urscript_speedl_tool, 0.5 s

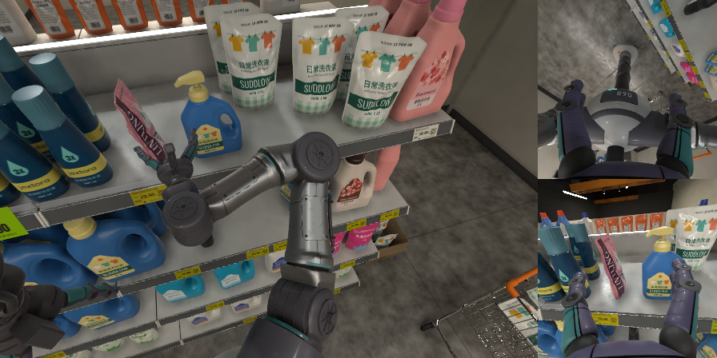R -183 335 353, -40 0 92, 92 0 40, 83, tips 0 -50 96, 8 49 96, -8 50 97. L -209 328 52, 0 100 0, 47 0 88, 83, tips 0 50 96, 8 -49 97, -8 -49 97. Camera 977, 0 78 63, 100 0 0

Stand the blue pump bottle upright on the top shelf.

speedl(in_tool([0.001, -0.006, -0.003, 0.00, 0.00, 0.00]), a=5) # right
rq_move(0) # right
set_thumb([0.000, 0.000, 0.000]) # right
set_index([0.000, 0.000, 0.000]) # right
set_middle([0.000, 0.000, 0.000]) # right
speedl(in_tool([0.000, 0.000, 0.000, 0.00, 0.00, 0.00]), a=5) # left
rq_move(0) # left
set_thumb([0.000, 0.000, 0.000]) # left
set_index([0.000, 0.000, 0.000]) # left
set_middle([0.000, 0.000, 0.000]) # left
